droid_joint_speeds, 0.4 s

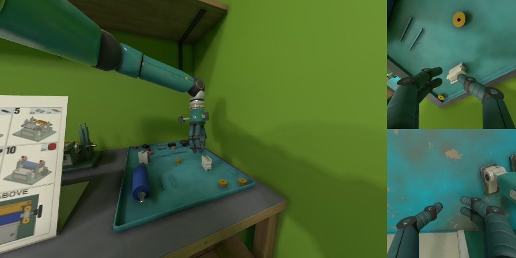R joints -1 34 -76 53 -31 -18 37, -83 -336 347, 0 0 -100, 34 94 0, 33, tips 0 -26 146, 12 24 147, -12 24 147. L joints 89 78 -83 76 -66 78 36, 513 385 882, -11 -22 -97, 92 36 -18, 27, tips 0 19 144, 12 -25 146, -12 -25 146. Torso joints 449. Base. Head 46 11. Camera 170 67 1047, 68 70 -19, 72 -70 0

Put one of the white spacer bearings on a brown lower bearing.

[0.00, 0.00, 0.00, 0.00, 0.00, 0.00, 0.00, 0.74, 0.000, 0.000, 0.000, 0.000, 0.000, 0.000, 0.000, 0.000, 0.000, -0.15, -0.31, 0.27, -0.80, 0.27, 0.45, -1.95, 0.74, 0.000, 0.026, 0.006, 0.000, -0.012, 0.004, 0.000, -0.012, 0.004, 0.000, 0.000, 0.000, 0.000, 0.00, 0.00]
